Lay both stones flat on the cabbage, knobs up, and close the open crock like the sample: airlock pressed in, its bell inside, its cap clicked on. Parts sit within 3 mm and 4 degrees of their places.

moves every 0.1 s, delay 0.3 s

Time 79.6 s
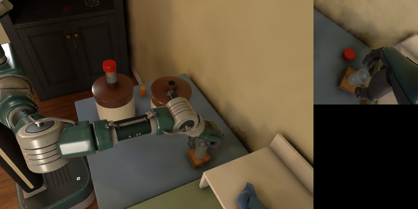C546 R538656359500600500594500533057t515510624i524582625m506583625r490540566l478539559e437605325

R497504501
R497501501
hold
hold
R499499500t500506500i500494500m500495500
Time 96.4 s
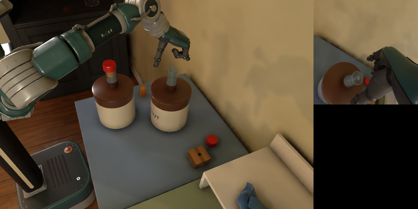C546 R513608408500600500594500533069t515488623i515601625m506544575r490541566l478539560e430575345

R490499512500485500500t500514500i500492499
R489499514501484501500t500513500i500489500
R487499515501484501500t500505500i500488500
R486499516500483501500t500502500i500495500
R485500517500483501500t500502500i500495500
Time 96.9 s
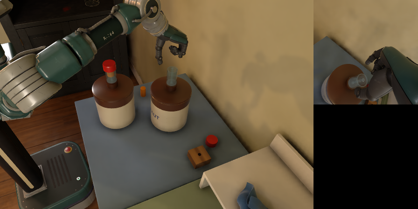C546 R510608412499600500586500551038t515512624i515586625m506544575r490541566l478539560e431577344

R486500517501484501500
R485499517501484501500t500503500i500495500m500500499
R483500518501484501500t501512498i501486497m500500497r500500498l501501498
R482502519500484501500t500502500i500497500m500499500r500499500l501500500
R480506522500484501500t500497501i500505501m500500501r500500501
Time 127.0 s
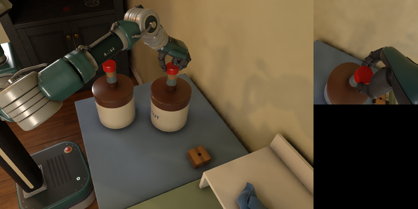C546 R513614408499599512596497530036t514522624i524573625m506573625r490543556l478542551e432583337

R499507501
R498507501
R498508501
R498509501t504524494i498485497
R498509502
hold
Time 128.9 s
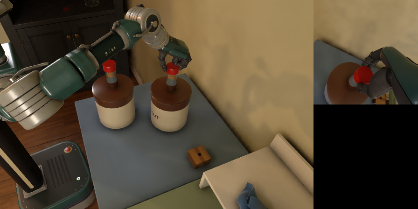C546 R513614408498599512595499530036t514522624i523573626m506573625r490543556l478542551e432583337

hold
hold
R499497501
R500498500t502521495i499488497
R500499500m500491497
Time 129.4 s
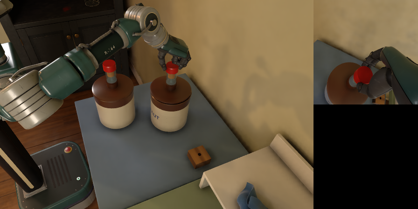C546 R513613408498599512595498530036t515522624i523573625m506573626r490543556l478542551e432582337

R500501500
R499502500t502521495
R498502500
R499503501
R499504501t502523494
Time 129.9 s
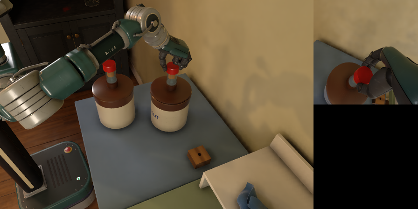C546 R513614408498599512595498530037t514521624i523572625m506573625r490543556l478542551e432583337

R499505500
Rt503525493i499487497m500490497
R499505500t503526493m500489497
Ri498486497
hold
hold
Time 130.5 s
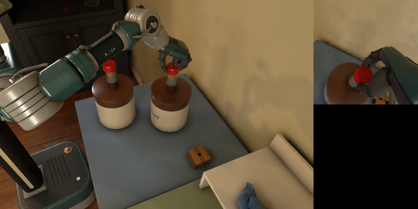C546 R513614408499599512595498530036t515521624i523572625m506573625r490543556l478542551e433583337

R499502500
R499500500500500501500
R499500500
R499500500
hold
Rt502525493i499487497m500490497
Rt502519496i499490498m500493498
Rt500506499i500497499m500497499
Rt500499500i500501500m500501500
Rt500499500m500501500
Rt500499500i499502500m500502500
Rt500498500i499502500m500502500
Rt500495500i500506500m500505500r500499501l500499501
Rt500489500i501510500m500510500r500498504l500500503
Ri501510500m500510500r500499503l501498505
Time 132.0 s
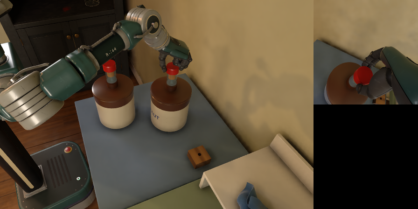C546 R513614408498599512595499530041t515518624i523574625m506575625r490543556l478542551e433583337

Rr500499506l500499503
Rr500499505l501498503
Rr500499505l501498503
Rr500500502l501499503
Rr500500502
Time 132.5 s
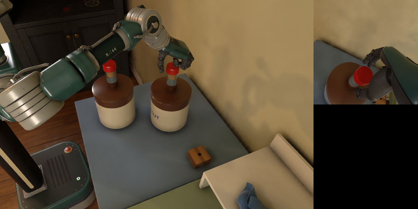C546 R513614408498599512595499530063t514508624i524586625m506586625r490541562l478540555e433583337

hold
Rl500500501
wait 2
R498492501
R498485501
R498481501
R499482500
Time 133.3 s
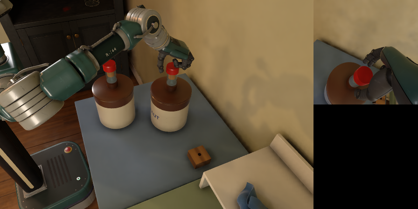C546 R513614408498599512596499530064t514507624i524586625m506586625r490540566l479539559e433583337

R499482500
R498484500
R498490501
hold
hold
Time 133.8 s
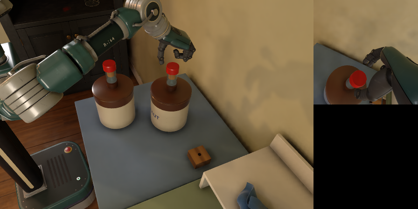C546 R513605408498599512595499530064t514507624i524586625m506586625r490540566l479539560e432580340

hold
R494492502499499500500t501498500i500503500m500503500
R490484503497499500500t501492500i500509500m500509500
R484476506496498499500t500487500i500513500m500514500
R479473509495498499500t500484499i500512500m500516500
R475474511496497499500i500507500
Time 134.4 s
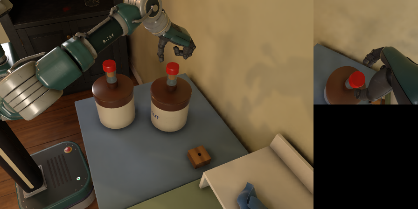C546 R513603408497599512595499530065t515507624i524587625m506587625r490540566l479539560e432579341

R473477514496497499500t500494499i500506499
R472481516496496499500e496494506
R471482518497496499500
R474487516498496500500e499498503
R477490514499496500500e502501502
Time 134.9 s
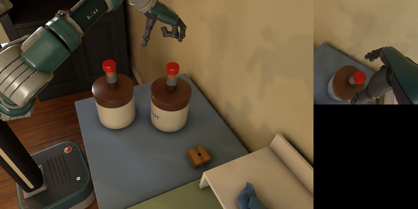C546 R502590412499600504594500534096t515488623i524604625m507606625r490540566l479539560e427572345

R483495510499497500500
R488496507
R492497504499499500500
hold
hold
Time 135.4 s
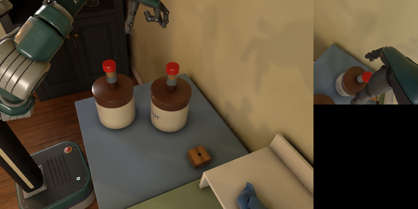C546 R490584420500600500591500541096t515487623i524604625m507606625r490540566l479539560e426571347

hold
hold
hold
hold
hold
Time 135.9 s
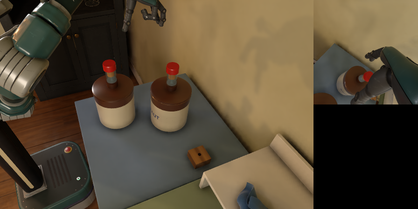C546 R489583421499600500591501541096t515487623i524604625m507606625r490540566l479539560e426570348

hold
hold
hold
hold
hold
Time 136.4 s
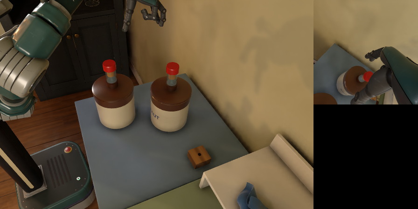C546 R489583421499600500591501541096t515487623i524604625m507606625r490540566l479539560e426570348

done
